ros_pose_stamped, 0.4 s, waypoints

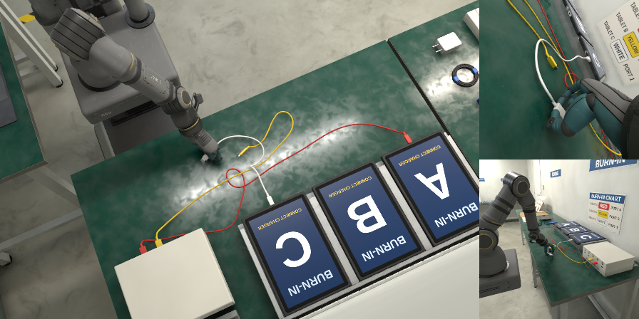R 399 178 781, 7 -15 -99, 91 42 0, 6, tips 15 26 90, 15 51 91, 5 38 54. Base. Camera 903 149 2081, -33 7 -94, 40 91 -7
pose: {position: {x: 0.3995, y: 0.1779, z: 0.7813}, orientation: {x: 0.535, y: 0.841, z: -0.047, w: 0.070}}
gripper: {position: 0.0056}
thumb: {thumb_x: 0.0146, thumb_y: 0.0260, thumb_z: 0.0901}
index: {index_x: 0.0150, index_y: 0.0507, index_z: 0.0915}
middle: {middle_x: 0.0053, middle_y: 0.0376, middle_z: 0.0537}
base: {forward: 0.0000, left: 0.0000, turn_left: 0.000}

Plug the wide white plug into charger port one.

pose: {position: {x: 0.3995, y: 0.1779, z: 0.8113}, orientation: {x: 0.531, y: 0.843, z: -0.046, w: 0.075}}
gripper: {position: 0.0000}
thumb: {thumb_x: 0.0151, thumb_y: 0.0285, thumb_z: 0.0896}
index: {index_x: 0.0155, index_y: 0.0472, index_z: 0.0904}
middle: {middle_x: 0.0053, middle_y: 0.0367, middle_z: 0.0549}
base: {forward: 0.0000, left: -0.0005, turn_left: 0.000}
